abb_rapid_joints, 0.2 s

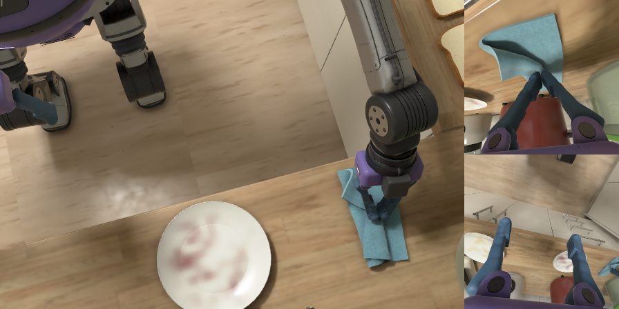R joints 113 4 -89 80 -68 96 -103, 443 41 1098, 0 0 -100, 0 100 0, 100. L joints -66 131 38 56 133 -44 -18, 674 530 944, 50 -7 -87, 13 99 0, 1. Torso joints 196. Camera 713 277 1787, -21 6 -98, 26 97 0
T_ROB_R: MoveAbsJ [113.1,4.2,-89.0,79.8,-67.7,96.5,-102.9], vmax, fine, tool0;
T_ROB_R: g_MoveTo 100.0;
T_ROB_L: MoveAbsJ [-66.2,131.4,37.5,55.9,132.8,-43.6,-18.0], vmax, fine, tool0;
T_ROB_L: g_MoveTo 0.8;
Set_torso [196.0];

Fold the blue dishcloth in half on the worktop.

T_ROB_L: MoveAbsJ [-66.2,131.7,36.8,55.9,133.5,-43.0,-18.1], vmax, fine, tool0;
T_ROB_L: g_MoveTo 2.9;
